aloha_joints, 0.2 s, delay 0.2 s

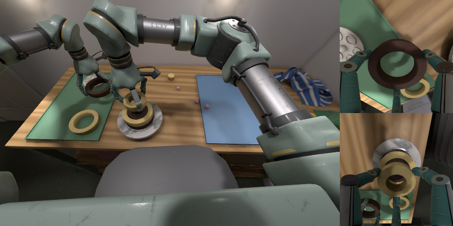R joints 98 -3 -82 90 -125 122 87, 415 112 163, 0 -1 -100, -82 57 -1, 77, tips 0 -46 146, 41 23 146, -40 23 146. L joints 101 43 -105 77 -112 101 -104, 580 321 94, 0 -1 -100, -26 -97 0, 119, tips 0 70 147, 57 -32 147, -58 -32 147. Torso joints 304. Base. Camera 99 0 509, 58 -3 -81, -5 -100 0
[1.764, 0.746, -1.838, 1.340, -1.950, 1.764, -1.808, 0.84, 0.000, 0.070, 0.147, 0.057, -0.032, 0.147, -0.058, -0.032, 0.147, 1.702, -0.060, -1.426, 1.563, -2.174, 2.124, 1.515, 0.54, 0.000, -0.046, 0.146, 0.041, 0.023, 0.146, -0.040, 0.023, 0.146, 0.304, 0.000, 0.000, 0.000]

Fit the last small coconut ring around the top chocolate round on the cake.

[1.765, 0.747, -1.837, 1.341, -1.949, 1.765, -1.808, 0.73, 0.000, 0.063, 0.149, 0.042, -0.025, 0.148, -0.043, -0.027, 0.148, 1.681, -0.062, -1.432, 1.572, -2.186, 2.109, 1.531, 0.44, 0.000, -0.041, 0.145, 0.032, 0.018, 0.145, -0.032, 0.019, 0.145, 0.304, 0.000, 0.000, 0.000]
